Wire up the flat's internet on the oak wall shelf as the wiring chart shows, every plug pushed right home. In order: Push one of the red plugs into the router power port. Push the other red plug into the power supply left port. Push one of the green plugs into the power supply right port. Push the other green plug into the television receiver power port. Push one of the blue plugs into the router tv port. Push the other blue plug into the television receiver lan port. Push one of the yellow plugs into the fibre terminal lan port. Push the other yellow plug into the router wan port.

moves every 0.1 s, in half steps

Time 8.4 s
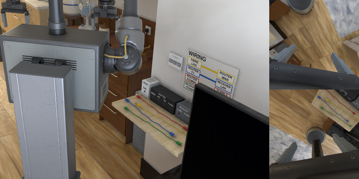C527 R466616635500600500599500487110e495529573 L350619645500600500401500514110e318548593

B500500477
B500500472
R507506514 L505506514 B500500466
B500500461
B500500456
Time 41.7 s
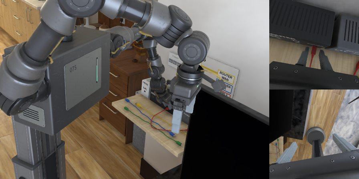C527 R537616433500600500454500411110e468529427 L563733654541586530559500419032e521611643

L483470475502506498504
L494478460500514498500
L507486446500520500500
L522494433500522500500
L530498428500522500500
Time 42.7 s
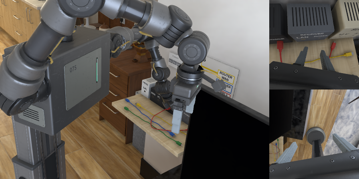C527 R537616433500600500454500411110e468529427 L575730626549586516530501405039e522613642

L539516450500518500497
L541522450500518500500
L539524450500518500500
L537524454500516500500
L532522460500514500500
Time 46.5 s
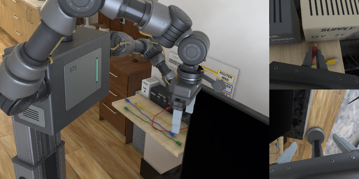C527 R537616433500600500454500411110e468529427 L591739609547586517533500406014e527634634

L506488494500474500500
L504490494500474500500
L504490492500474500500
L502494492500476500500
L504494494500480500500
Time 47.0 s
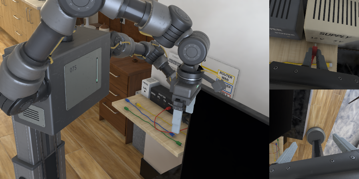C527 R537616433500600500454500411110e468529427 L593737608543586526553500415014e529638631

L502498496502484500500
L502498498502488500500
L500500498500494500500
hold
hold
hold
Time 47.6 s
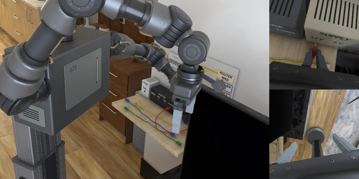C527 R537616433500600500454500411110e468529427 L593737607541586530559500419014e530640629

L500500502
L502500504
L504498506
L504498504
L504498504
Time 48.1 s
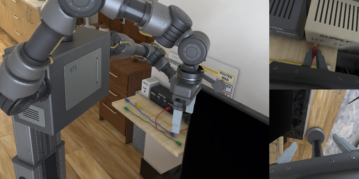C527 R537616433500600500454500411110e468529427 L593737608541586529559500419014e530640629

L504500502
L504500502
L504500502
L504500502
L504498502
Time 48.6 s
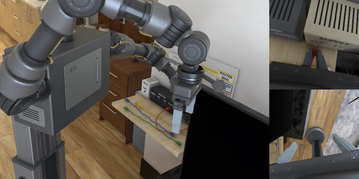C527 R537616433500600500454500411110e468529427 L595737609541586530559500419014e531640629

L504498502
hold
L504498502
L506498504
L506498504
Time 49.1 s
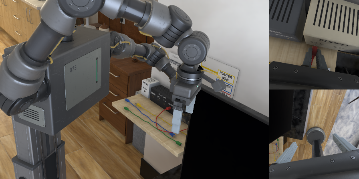C527 R537616433500600500454500411110e468529427 L595737609540587529559500419014e531640628

L506498504
L508498504
L508498506
L508498506
L510498507
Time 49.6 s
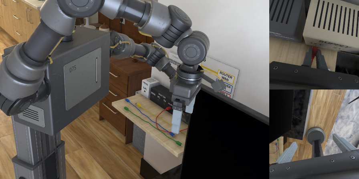C527 R536616433500600500454500411110e468529427 L596737610540587529558500419014e531640628

L510498507
L512498509
hold
L513498509
L512498509
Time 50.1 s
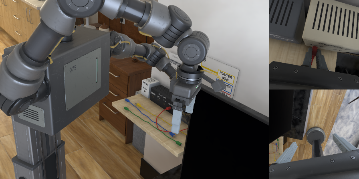C527 R536616433500600500454500411110e468529427 L597737610540587529558500419014e531640628

L512498509
hold
hold
hold
L506498504
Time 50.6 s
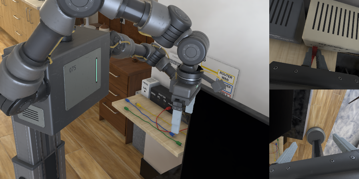C527 R536616433500600500454500411110e468529427 L597737610540587529558500419014e531640628

L502498500502500498516
L500498500
hold
hold
L498496498
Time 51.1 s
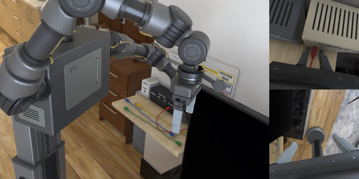C527 R537616433500600500454500411110e468529427 L597737610541587530559500419030e531640628

L492486494500502500500
L489472489500506500500
L481466485500512500505
L477466485498518500500
L475476484498524500500
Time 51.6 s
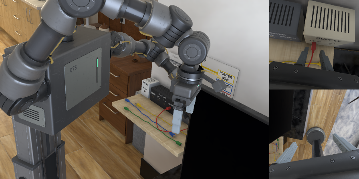C527 R537616433500600500454500411110e468529427 L593731608543587526552500415035e530635632

L477484489500528500500
L479490491500532500500
L480492493500532500500
L480492493500532500500
L480494495500532500503
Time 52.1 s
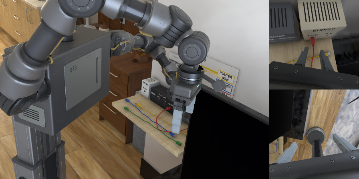C527 R537616433500600500454500411110e468529427 L588727605548587513526500403035e526626637

L480494497500532500500
L480496497498530500496
L480496497498530500500
L478498497500532500496
L478498495500532500507
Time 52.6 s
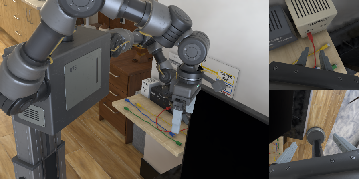C527 R537616433500600500454500411110e468529427 L582727604550587499498500400033e524619640

L478498495500530500500
L478498495500530500500
L478500495500532500500
L478502493500532500500
L477502491498532500500
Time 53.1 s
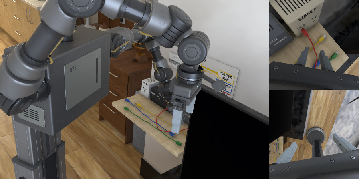C527 R537616433500600500454500411110e468529427 L578727603548587487474500403034e522614642

L477502491498530500500
L476504493500530500500
L477506491500532500500
L477506491500532500500
L476506493500532500500
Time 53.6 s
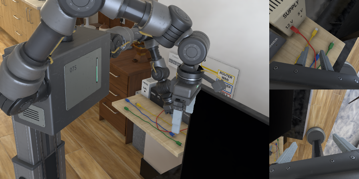C527 R537616433500600500454500411110e468529427 L572728600543587474449500414034e522612642

L474508492500530500500
L476508493500530500500
L477510491500530500500
L478508493500528500500
L480508493500524502500
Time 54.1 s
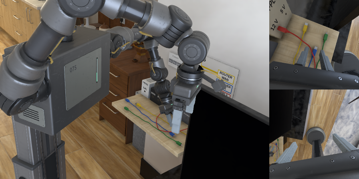C527 R537616433500600500454500411110e468529427 L565730598534587464427500432034e521613642

L484506495500520502500
L490504495500514500500
L494502500
L498500500500502500500
hold
hold
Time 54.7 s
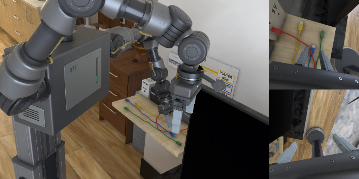C527 R537616433500600500454500411110e468529427 L564731598531587461421500438034e521613642

hold
L503500490
L505500478
L508504464500498500500
L512506459
L513510455498498500500
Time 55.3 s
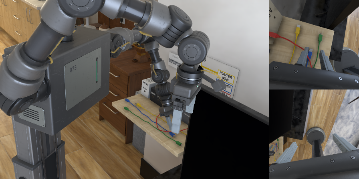C527 R537616433500600500454500411110e468529427 L565731593531587461422500438034e522616642

L513512457498498500503
L512514461500498500500
L510516467500498500500
L510518471500498500495
L510520475500498500500
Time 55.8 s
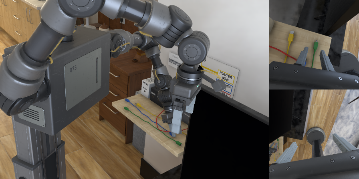C527 R537616433500600500454500411110e468529427 L569735583532586461423499436037e523625640

L507524478
L507528482500498500500
L505530486
L505530488
L504524494
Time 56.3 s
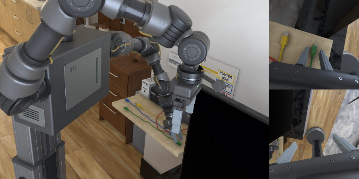C527 R537616433500600500454500411110e468529427 L570742579532586461424499435032e523633637

L502518496
L500510498
hold
hold
L500498500500498500468
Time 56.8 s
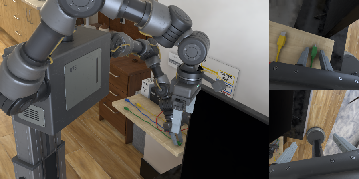C527 R537616433500600500454500411110e468529427 L571745578532586461424499435032e523636636

hold
hold
hold
hold
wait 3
L502496498500494500500
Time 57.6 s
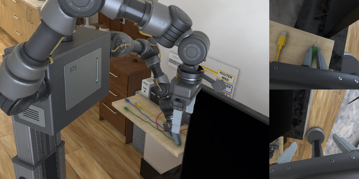C527 R537616433500600500454500411110e468529427 L571745578532586461424499435014e523636636

L506488496500488500500
L510480493502480500500
L513476491502474500500e508488498
L513476491500470498500
L514478495500470498500
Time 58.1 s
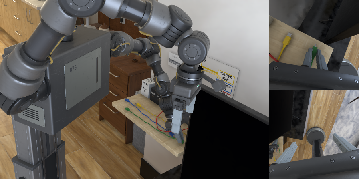C527 R537616433500600500454500411110e468529427 L573740576539587468437500422014e524634636

L512484497500470500500
L512486497500470500500
L512490499500468500500
L514490501502468500500
L514492503502470500500
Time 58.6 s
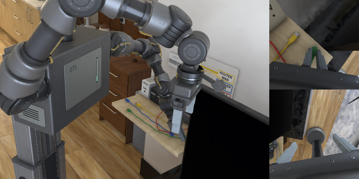C527 R537616433500600500454500411110e468529427 L577737576547587482463500407014e525635635

L516492505500470500500
L516494507500470500500
L517494509500470500500
L517494509500470500500
L519494511500470500500
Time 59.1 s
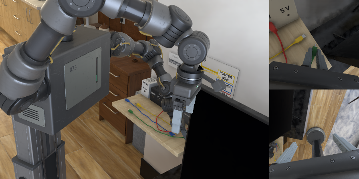C527 R537616433500600500454500411110e468529427 L581735578550587494488500401014e526637633

L519494513500470500500
L521494515502468498500
L521496515502468500500
L519498515500470500500
L521498515500470500500
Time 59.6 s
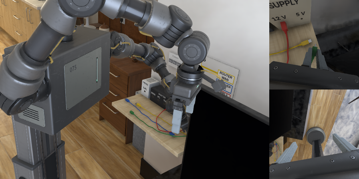C527 R537616433500600500454500411110e468529427 L586734582550586507515500401014e528641630

L519500515500470500500
L521500517500470500500
L523500519500470500500
L525502522502470500500
L525504526502470500500
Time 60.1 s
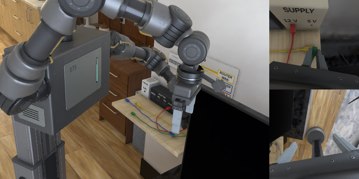C527 R537616433500600500454500411110e468529427 L591735586547586519538500407014e531645625

L529504526500470500500
L530506528500470500500
L533504526500478500500
L531504524500486500500
L525500520500492500500
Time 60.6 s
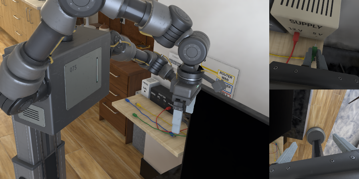C527 R537616433500600500454500411110e468529427 L600736594541587529557500418014e534649620

L519500513500494500500
L510500509
L504500502
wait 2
L500500500
L504500504
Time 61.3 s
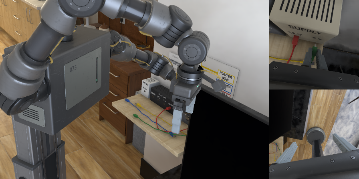C527 R537616433500600500454500411110e468529427 L602736595541587529559500419014e535649619

L506500506
L506500504
L506500502
hold
L504498502
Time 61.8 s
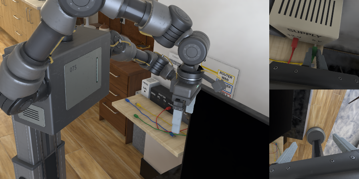C527 R537616433500600500454500411110e468529427 L603737596541587529559500419014e535649619

L504498502
L504498504
L504500504
L504500504
L504500502
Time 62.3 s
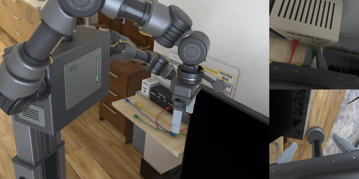C527 R537616433500600500454500411110e468529427 L604736597541587529559500419014e535649619

L504500502
L504500502
L506500502
L506500504
L506500504
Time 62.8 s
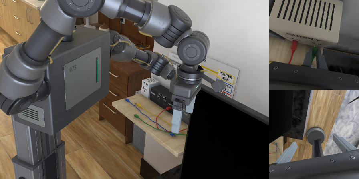C527 R536616433500600500454500411110e468529427 L604736597540587529559500419014e536649619

L508500504
L508500506
L510500507
L510500507
L512500507
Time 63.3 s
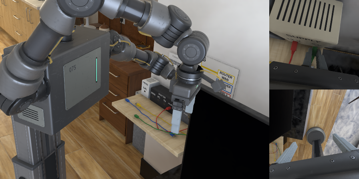C527 R536616433500600500454500411110e468529427 L605736598540587529558500419014e536649619

L512500509
L512500509
L512500509
hold
L512502509
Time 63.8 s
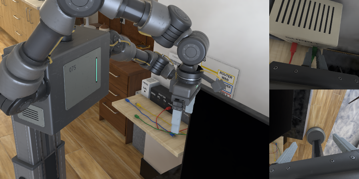C527 R536616433500600500454500411110e468529427 L606736598540587529558500419014e536649618

hold
hold
hold
L506502504
L500502500502500496516
hold
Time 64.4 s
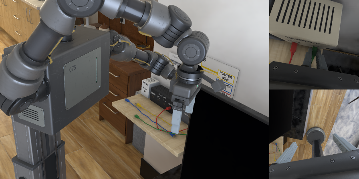C527 R536616433500600500454500411110e468529427 L606736598540587529559500419014e536649619

hold
L498500500500500500500
hold
hold
L500498498
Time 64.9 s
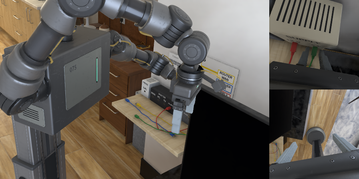C527 R537616433500600500454500411110e468529427 L606736598541586530559500419030e536649619

L494484494500498500500
L485468489500494500505
L475460488500486500500
L465464490500480500500
L456474497500474500497
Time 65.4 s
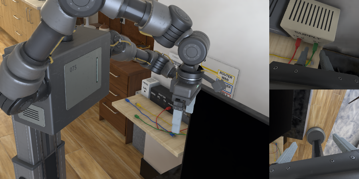C527 R537616433500600500454500411110e468529427 L601730596539586533565500424035e536648619

L449482509500470500500
L441488520500468500500e506492500
L436490530500466500500e512476507
L432492536500466502500e519454511
L427494540500466502500e521442511
